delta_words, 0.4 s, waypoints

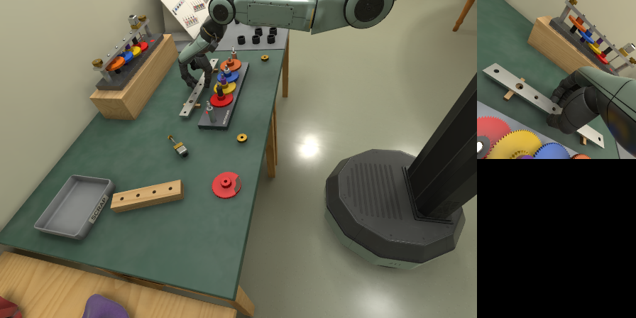R -204 466 714, -3 100 1, -97 -3 26, 24, tips 20 33 148, 31 76 150, 8 76 149, -13 48 74. Base. Camera 1310, -12 78 61, 99 15 0

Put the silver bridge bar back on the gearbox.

R up 2 close 14t503529489i498485495m499485494r500501496 B500500500
